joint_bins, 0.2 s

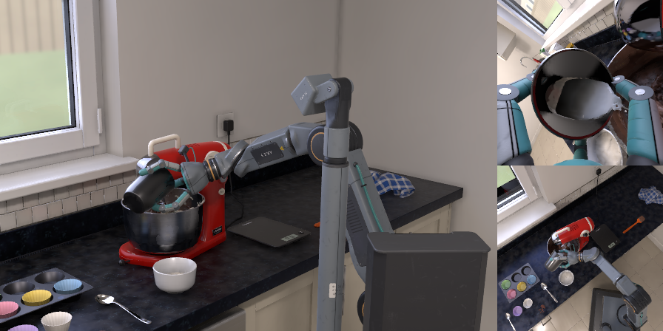R joints -44 21 93 69 58 46, 367 570 234, -13 94 -32, 26 -28 -92, 83, tips 0 -63 146, 36 22 146, -37 23 146. Torso joints 402. Camera -1340 380 773, 96 -3 -26, -3 -100 1

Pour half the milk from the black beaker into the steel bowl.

129 129 130 134 133 124 123 128 128 128 128 128 128 128 128 128 128
